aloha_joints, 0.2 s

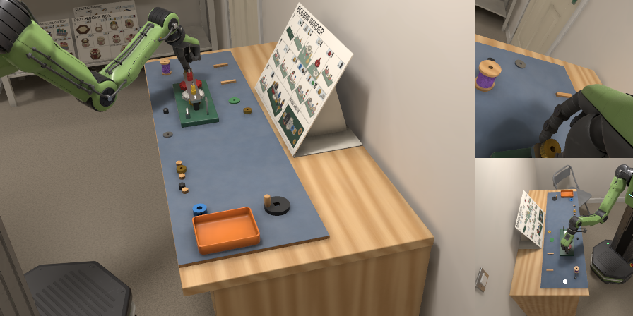R joints 34 -9 85 -83 -14, 642 -69 78, 1 -2 -100, 96 28 0, 0, tips 3 38 124, 29 59 125, 6 45 72, -10 42 63. Torso joints 700. Base. Camera -373 -1304 780, 58 60 -55, 68 -73 -6
[0.594, -0.154, 1.480, -1.442, -0.249, 0.00, 0.003, 0.038, 0.124, 0.029, 0.059, 0.125, 0.006, 0.045, 0.072, -0.010, 0.042, 0.063, 0.700, 0.000, 0.000, 0.000]

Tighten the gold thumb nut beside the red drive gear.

[0.596, -0.156, 1.477, -1.440, -0.249, 0.00, 0.011, 0.042, 0.124, 0.023, 0.054, 0.123, 0.006, 0.045, 0.072, -0.010, 0.042, 0.063, 0.700, 0.000, 0.000, 0.000]
